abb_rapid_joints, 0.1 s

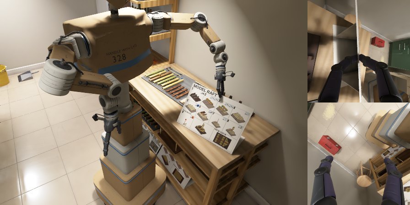R joints 101 37 -126 129 -65 -11 61, 278 -283 277, 0 -7 -100, -44 90 -6, 126, tips 0 -74 146, 0 74 147. L joints 84 68 -122 80 -19 23 -152, 453 423 260, 41 -46 -79, -2 -87 49, 0, tips 0 6 145, 0 -7 146. Torso joints 736. Base. Camera 867 -650 1010, -54 59 -60, 74 68 1
T_ROB_R: MoveAbsJ [101.4,36.8,-126.5,128.6,-64.7,-10.7,60.9], vmax, fine, tool0;
T_ROB_R: g_MoveTo 126.1;
T_ROB_R: Set_thumb [0.0,-74.4,146.1];
T_ROB_R: Set_index [0.0,73.7,146.7];
T_ROB_L: MoveAbsJ [84.2,67.8,-121.6,80.4,-19.0,22.7,-152.2], vmax, fine, tool0;
T_ROB_L: g_MoveTo 0.0;
T_ROB_L: Set_thumb [0.0,6.1,145.2];
T_ROB_L: Set_index [0.0,-6.5,145.8];
Set_torso [736.5];
Set_base [0.0,0.0,0.0];

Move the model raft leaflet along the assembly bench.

T_ROB_R: Set_index [0.0,73.6,146.8];
T_ROB_L: MoveAbsJ [85.2,68.0,-121.7,80.8,-20.1,22.8,-152.4], vmax, fine, tool0;
T_ROB_L: Set_thumb [0.0,-23.3,125.6];
T_ROB_L: Set_index [0.0,32.6,115.9];
Set_base [0.2,0.0,0.0];
